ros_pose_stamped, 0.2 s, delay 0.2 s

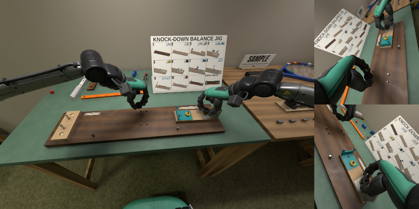R 449 -251 73, 1 0 -100, 86 52 1, 29, tips 15 24 125, 23 67 125, 6 68 125, -10 40 66, -21 39 59. L 472 34 107, 0 1 -100, -64 77 1, 23, tips 16 -27 125, 24 -64 125, 7 -66 126, -10 -41 61, -21 -40 56. Base. Head -5 38. Camera 145 -8 436, 69 -7 -72, -9 -100 1
right_pose: {position: {x: 0.4490, y: -0.2514, z: 0.0735}, orientation: {x: 0.492, y: 0.870, z: 0.003, w: 0.004}}
right_gripper: {position: 0.0285}
right_thumb: {thumb_x: 0.0151, thumb_y: 0.0239, thumb_z: 0.1247}
right_index: {index_x: 0.0235, index_y: 0.0673, index_z: 0.1253}
right_middle: {middle_x: 0.0059, middle_y: 0.0676, middle_z: 0.1252}
right_ring: {ring_x: -0.0102, ring_y: 0.0404, ring_z: 0.0662}
right_little: {little_x: -0.0215, little_y: 0.0394, little_z: 0.0593}
left_pose: {position: {x: 0.4716, y: 0.0336, z: 0.1073}, orientation: {x: 0.342, y: -0.940, z: -0.003, w: 0.001}}
left_gripper: {position: 0.0232}
left_thumb: {thumb_x: 0.0156, thumb_y: -0.0270, thumb_z: 0.1245}
left_index: {index_x: 0.0240, index_y: -0.0642, index_z: 0.1255}
left_middle: {middle_x: 0.0067, middle_y: -0.0663, middle_z: 0.1258}
left_ring: {ring_x: -0.0099, ring_y: -0.0414, ring_z: 0.0614}
left_little: {little_x: -0.0214, little_y: -0.0396, little_z: 0.0557}
base: {forward: 0.0000, left: 0.0000, turn_left: 0.000}
head: {pan: -0.088, tilt: 0.662}

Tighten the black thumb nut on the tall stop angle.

right_pose: {position: {x: 0.4491, y: -0.2512, z: 0.0735}, orientation: {x: 0.492, y: 0.870, z: 0.003, w: 0.003}}
right_gripper: {position: 0.0088}
right_thumb: {thumb_x: 0.0149, thumb_y: 0.0306, thumb_z: 0.1230}
right_index: {index_x: 0.0234, index_y: 0.0661, index_z: 0.1245}
right_middle: {middle_x: 0.0059, middle_y: 0.0664, middle_z: 0.1245}
right_ring: {ring_x: -0.0102, ring_y: 0.0404, ring_z: 0.0632}
right_little: {little_x: -0.0215, little_y: 0.0394, little_z: 0.0573}
left_pose: {position: {x: 0.4714, y: 0.0338, z: 0.1074}, orientation: {x: 0.342, y: -0.940, z: -0.003, w: 0.001}}
left_gripper: {position: 0.0080}
left_thumb: {thumb_x: 0.0156, thumb_y: -0.0312, thumb_z: 0.1236}
left_index: {index_x: 0.0237, index_y: -0.0630, index_z: 0.1252}
left_middle: {middle_x: 0.0066, middle_y: -0.0634, middle_z: 0.1248}
left_ring: {ring_x: -0.0100, ring_y: -0.0415, ring_z: 0.0608}
left_little: {little_x: -0.0212, little_y: -0.0395, little_z: 0.0558}
